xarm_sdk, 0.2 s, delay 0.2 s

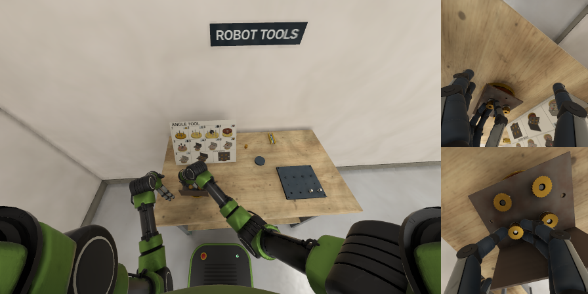R 459 175 75, 0 0 -100, -31 -95 0, 22, tips 0 -20 145, 12 18 147, -12 19 147. L 447 306 97, 13 -22 -97, 86 50 0, 126, tips 0 75 145, 12 -74 147, -12 -74 147. Base. Head 0 52. Camera 108 2 887, 62 0 -78, 0 -100 0
right.set_servo_cartesian([458.9, 175.1, 75.2, 179.8, 0.2, -17.9])
right.set_gripper_position(145)
right.move_thumb(0.0, -19.8, 145.3)
right.move_index(11.5, 18.2, 146.7)
right.move_middle(-11.5, 19.4, 146.6)
left.set_servo_cartesian([447.0, 306.4, 97.1, 179.9, 15.1, 120.3])
left.set_gripper_position(850)
left.move_thumb(0.0, 75.2, 145.4)
left.move_index(11.5, -74.1, 146.5)
left.move_middle(-11.5, -74.1, 146.5)
base.move(0.0, 0.0, 0.0)
head.move(0.0, 51.6)

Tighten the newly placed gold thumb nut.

right.set_servo_cartesian([458.4, 175.0, 74.3, 179.8, 0.2, -17.8])
right.set_gripper_position(215)
right.move_thumb(0.0, -24.8, 145.3)
right.move_index(11.5, 24.2, 146.7)
right.move_middle(-11.5, 24.5, 146.6)
left.set_servo_cartesian([447.0, 306.6, 97.0, 179.9, 15.1, 120.3])
